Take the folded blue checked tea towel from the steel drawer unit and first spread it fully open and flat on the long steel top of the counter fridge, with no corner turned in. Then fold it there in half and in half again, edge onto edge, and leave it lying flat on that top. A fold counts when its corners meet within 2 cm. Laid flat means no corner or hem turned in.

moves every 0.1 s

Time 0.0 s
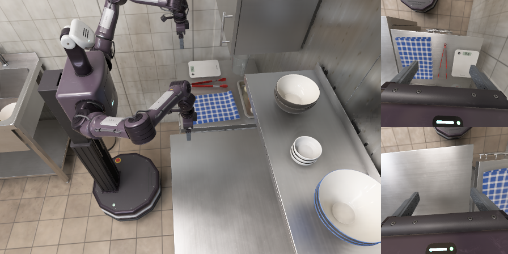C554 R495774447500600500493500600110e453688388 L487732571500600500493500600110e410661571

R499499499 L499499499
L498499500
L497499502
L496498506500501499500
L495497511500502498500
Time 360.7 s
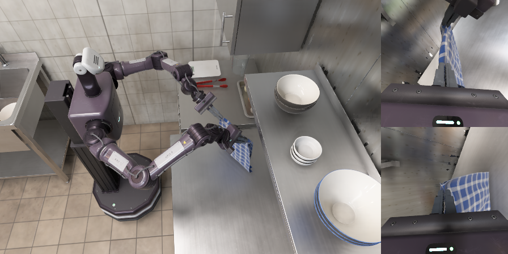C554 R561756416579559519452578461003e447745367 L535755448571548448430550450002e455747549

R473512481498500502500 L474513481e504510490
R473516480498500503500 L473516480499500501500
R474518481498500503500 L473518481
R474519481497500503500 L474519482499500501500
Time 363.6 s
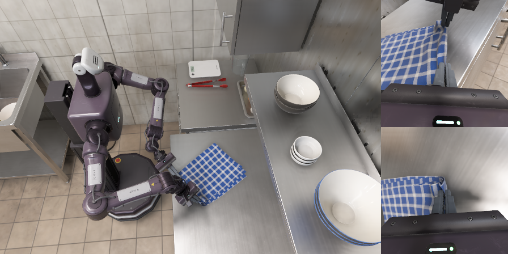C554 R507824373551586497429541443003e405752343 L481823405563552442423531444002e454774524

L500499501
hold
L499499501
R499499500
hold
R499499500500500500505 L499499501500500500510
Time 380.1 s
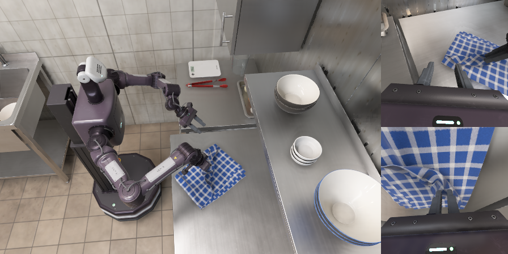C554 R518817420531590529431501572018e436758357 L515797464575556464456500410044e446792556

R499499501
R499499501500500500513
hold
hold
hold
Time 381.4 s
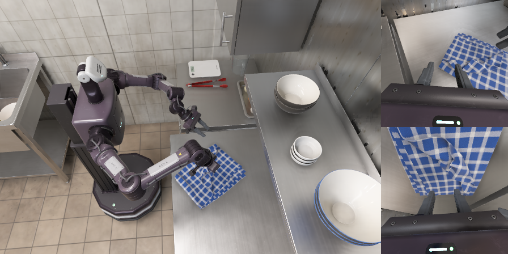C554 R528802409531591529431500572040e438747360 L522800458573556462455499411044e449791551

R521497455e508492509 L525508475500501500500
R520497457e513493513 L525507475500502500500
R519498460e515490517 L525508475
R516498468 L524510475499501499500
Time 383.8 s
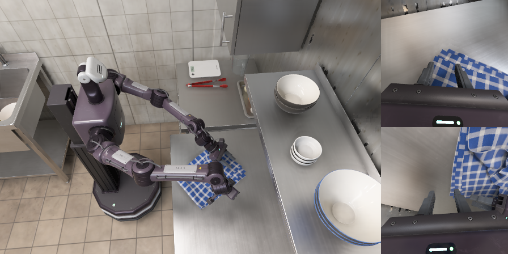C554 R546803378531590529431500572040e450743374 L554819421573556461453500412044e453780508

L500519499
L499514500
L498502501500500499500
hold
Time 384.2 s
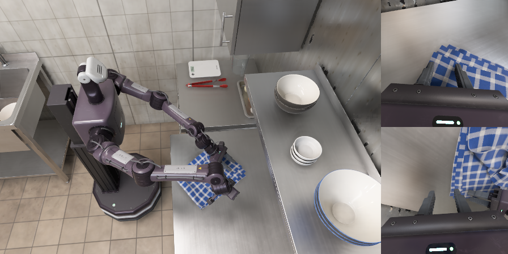C554 R546803378531590529431500572040e450743374 L555824420573556461453500412044e452781506

hold
hold
L498499501
L498500501
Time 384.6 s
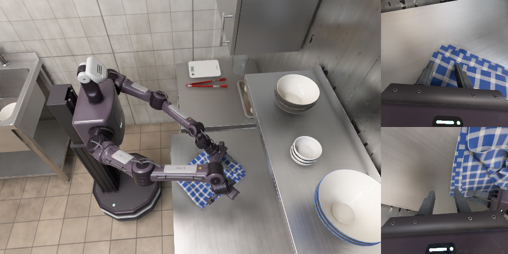C554 R546803378531590529431500572040e450743374 L555824420573556461453500412044e452781506

L498502501
L498504502
L498505502
L498505502
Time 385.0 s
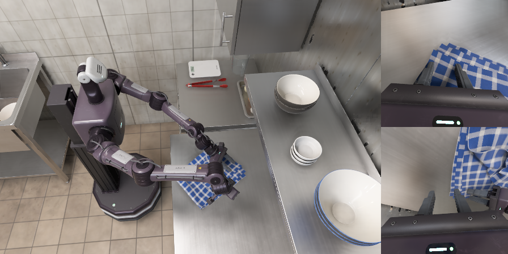C554 R546803378531590529431500572040e450743374 L555826420574555461453500412044e451782505

L497506502
L498499502
hold
hold
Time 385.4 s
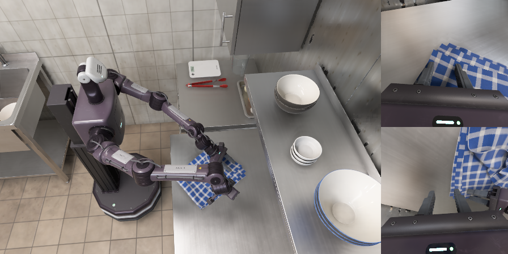C554 R546803378531590529431500572040e450743374 L555826420574555461453500412044e451782505

L497499502
hold
hold
hold
L498500502500500501490
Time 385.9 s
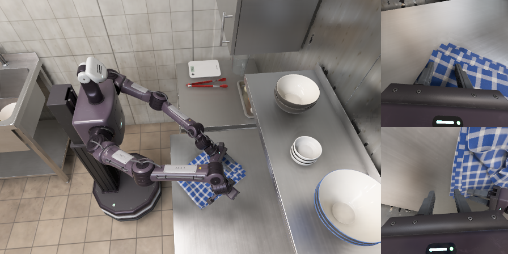C554 R546803378531590529431500572040e450743374 L555826420574556461453500412044e452782505

L497500502500500500490
L497500502500500500490
hold
hold
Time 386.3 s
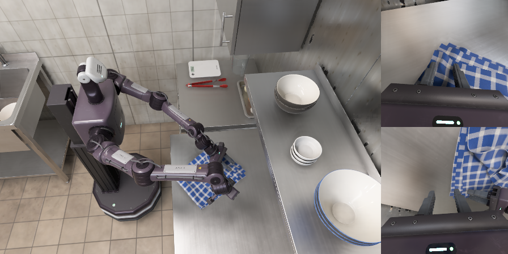C554 R546803378531590529431500572040e450743374 L555826420573556461453500412034e452782505

L498500502500500500490
L498500502500500500490
L498500502500500501490
L498500502500500501490
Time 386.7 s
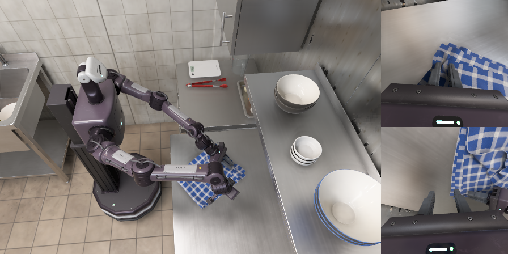C554 R546803378531590529431500572040e450743374 L555826420573556461453500412014e452782505

L498500501500500500492
L498500501500500500493
hold
L497500502499500500495
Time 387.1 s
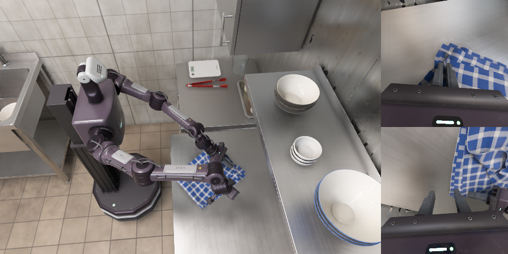C554 R546803378531590529431500572040e450743374 L555826420573556461453500412002e451781505

hold
L498500502
hold
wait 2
L493483502
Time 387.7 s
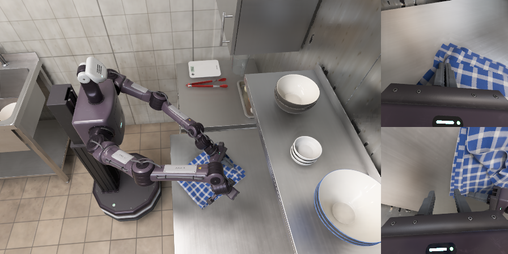C554 R546803378531590529431500572040e450743374 L555826420573555461453500412002e452782506

L488466502
L485459503
L482460504
L474462505
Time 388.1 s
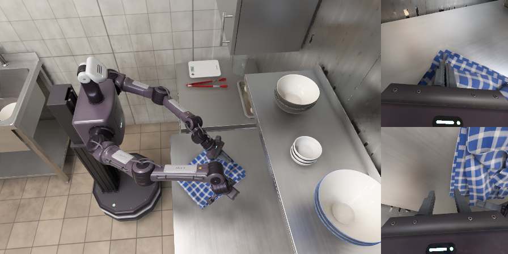C554 R546803378531590529431500572040e450743374 L549811421573555461453500412002e455779514

L467464507
L462464509
R498499502 L460465510
R500500506 L460469510e498508505
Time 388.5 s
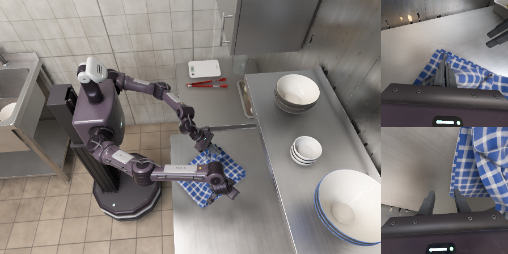C554 R546803378531590529431500572040e450743374 L535797424573555461453500412002e456780523

R503502512 L462473508
R508505524 L467481507
R514507535 L472489506
R517509543 L476493505
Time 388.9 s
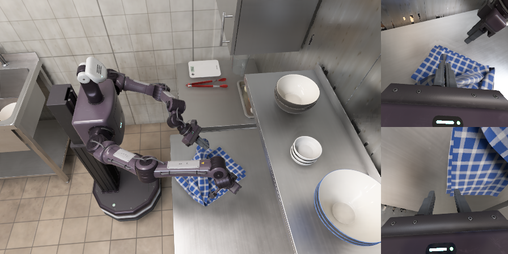C554 R550805388531590529431500572040e454744380 L518787428573555461453500412002e454785523

R517512546 L479495504
R512515542500500500500 L483497502
R507518538 L489499501
R502521534 L494498501
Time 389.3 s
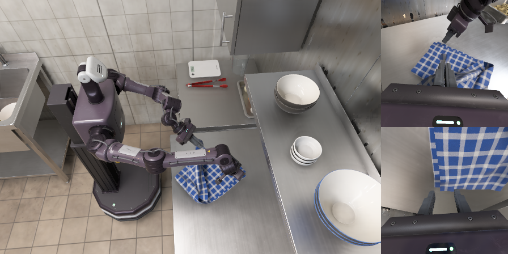C554 R557812406530591529431500572040e460748390 L512786429573556461453500412002e453787522

R499521531
R498512518
R497503506
L498499501
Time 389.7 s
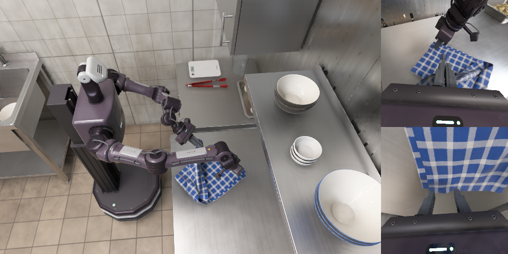C554 R558818415531591529431500572040e460752390 L511786429573556461453500412002e453787521

hold
R498499501
hold
L499499502
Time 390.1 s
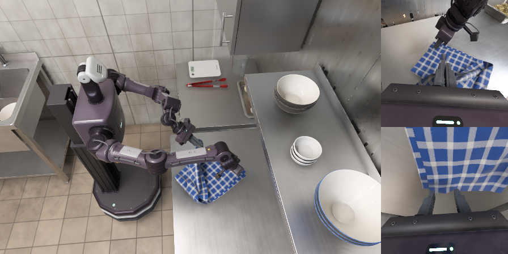C554 R558818415531591529431500572040e460752390 L511786429573556461453500412002e453787521

L499499502
hold
hold
hold
R498513500
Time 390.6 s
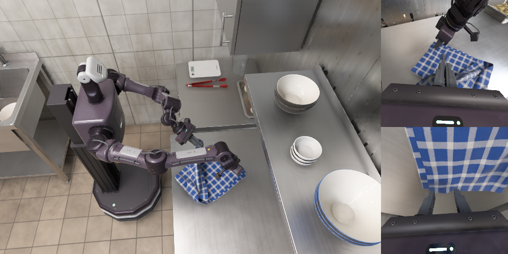C554 R558819415531590529431500572040e460752390 L511786429573556461453500412002e453787521

R499525499
R499519499 L499499501
hold
hold
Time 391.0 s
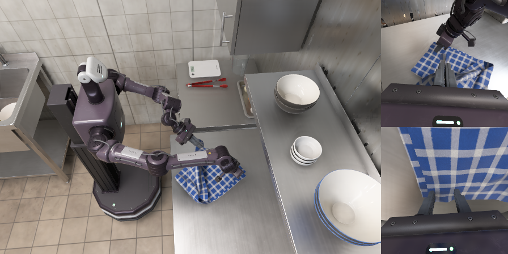C554 R558826414531591529431500572040e461755391 L512786429573556461453500412002e453787521

R497498501
hold
hold
hold
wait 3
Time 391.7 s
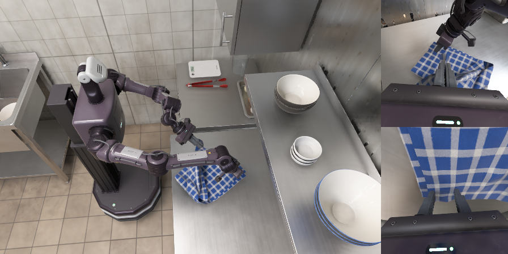C554 R558826414531591529431500572040e461755391 L512786429573556461453500412002e453787521

R497500501
R497503501
R497505501
R497505501
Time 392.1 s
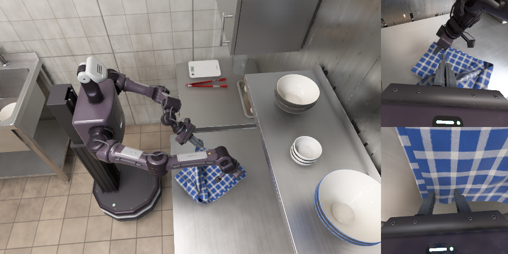C554 R558827414531591529431500572040e461756391 L512786429573556461453500412002e453787521

R497504501
R497505501
R498499501
hold
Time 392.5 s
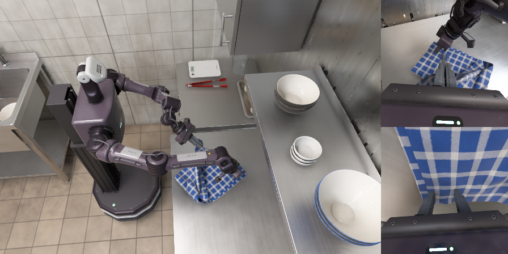C554 R558827414531590529431500572040e461756391 L511786429573556461453500412002e453787521

hold
R496499501
R496499501
hold
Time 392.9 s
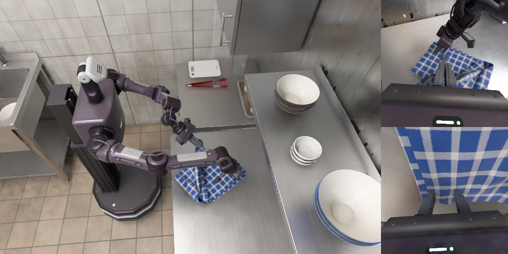C554 R558827414531591529431500572040e461756390 L512786429573556461453500412002e453787521

R497499501500500500490
R497499501500500500490
R497499501500500500490
hold
R498499501500500500490
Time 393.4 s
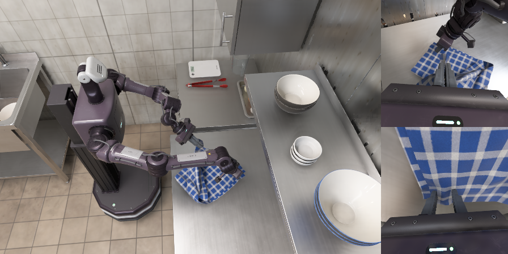C554 R558827414531591529431500572030e461756390 L512786429573556461453500412002e453787521

R498499501500500500490
R497500501500500500490
hold
hold
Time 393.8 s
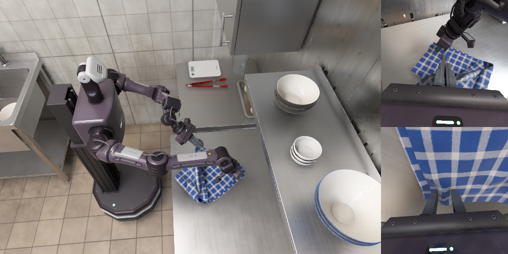C554 R558827414531591529431500572021e461756391 L512786429573556461453500412002e453787521

R497499501500500500490
R497499501500500500490
R498499501500500500495
R498499501500500500495
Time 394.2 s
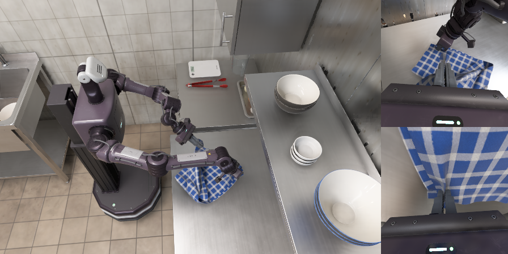C554 R558827414531591530431500572003e461756391 L512786429573556461453500412002e453787521

hold
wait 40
R497499502
hold
hold
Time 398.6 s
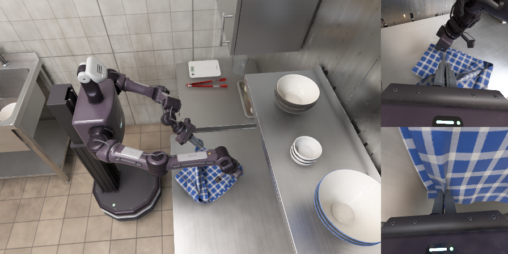C554 R558827414530591530431500572002e461756391 L512786429573556461453500412002e453787521

R497496500
R494482498
R492466495
R491459494
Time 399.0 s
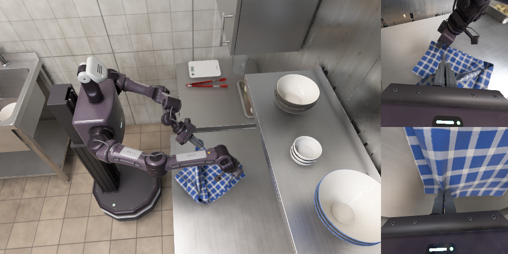C554 R557820413531591530431500572002e460753388 L512786429573556461453500412002e453787521

R491462495
R494478498
R497493500
hold
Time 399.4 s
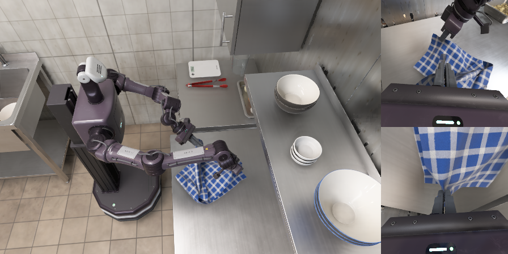C554 R555810411531591530431500572002e458748387 L511786429573556461453500412002e453787521

hold
hold
hold
hold
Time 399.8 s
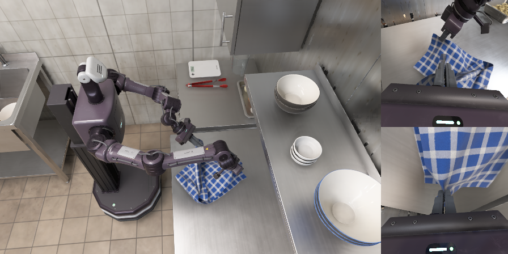C554 R555810411530591530431500572002e458748387 L512786429573556461453500412002e453787521

hold
R497499502 L499498501
R497494502e502494504 L498493501e500493501
R497485501e502486505 L498485501e500485501
R497477501e503481506 L498478501e501479501
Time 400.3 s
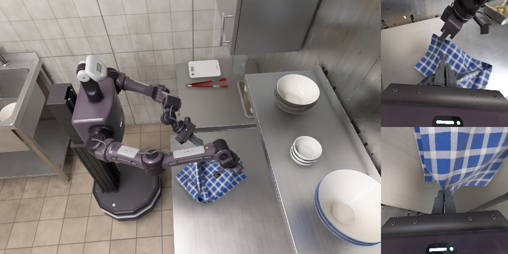C554 R555807411530591530431500572002e458744387 L512783429573556461453500412002e453784521

R497476501e503480507 L498476501e501477500
R498478501e503481507 L498478501e501478501
R498484501e503485505 L498484501e500482503
L499492502
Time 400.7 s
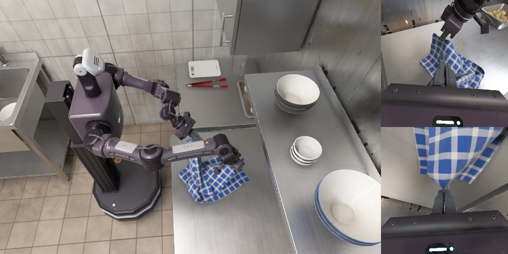C554 R555798411531590530431500572002e458735387 L512774429573556461453499412002e453775521

hold
L499499501
hold
hold
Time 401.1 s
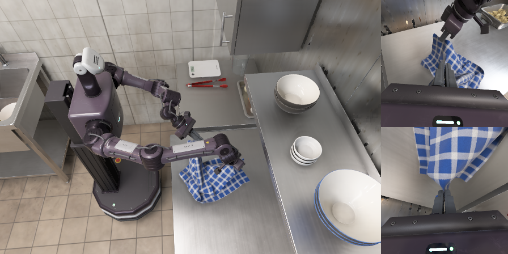C554 R555798411530591530431500572002e458735387 L512774429573556461453500412002e453775521

R497498501
hold
hold
hold
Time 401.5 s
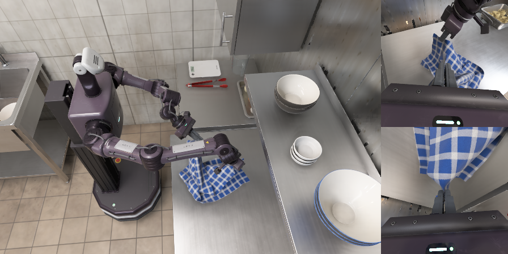C554 R555797411530591530431500572002e458735387 L512773429573556461453500412002e453775521

hold
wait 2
R489486487502502496500 L497488509499499494500
R480472473505503493500 L496477516499498488500
R476465467507503491500 L493473517499498486500
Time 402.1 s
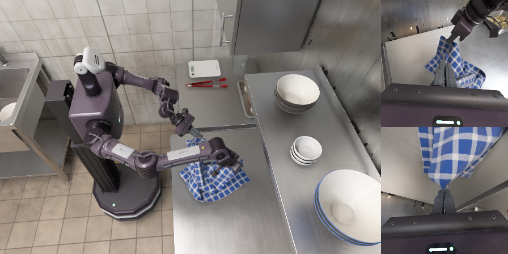C554 R553794407534589531432501573002e451735375 L512770432577551461454502411002e454774526

R477466469507504490500 L493474517499498487500
R480467470506504489500 L496474519498498488500
R481467470506505488500 L497474518498499489500
R481466470505506488500 L498474518498499491500
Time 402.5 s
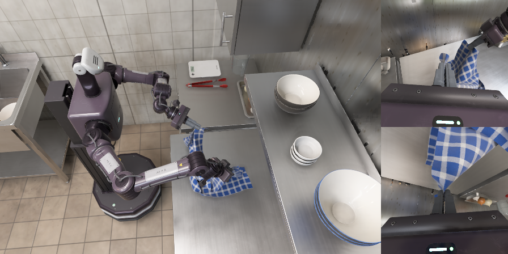C554 R543777390553577537438505578002e433738356 L510757440587532463458509410002e455770537

R481465468504507487500e462505477 L497473516498499492500
R483464468503509487500 L497472516498498492500
R483463469502511487500 L498471516497498492500
R485462469501512486500 L499471515496498493500
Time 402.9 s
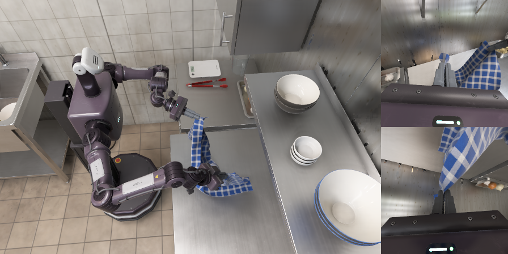C554 R535761376571563532451512587002e415741346 L509746446591520464461511408002e455765544

R486462469501514486500 L499470515496498494500
R486462469502515486500 L500470514496498494500
R486461468503515485500 L500470514496498494500
R486461468503516485500 L500470514496498494500
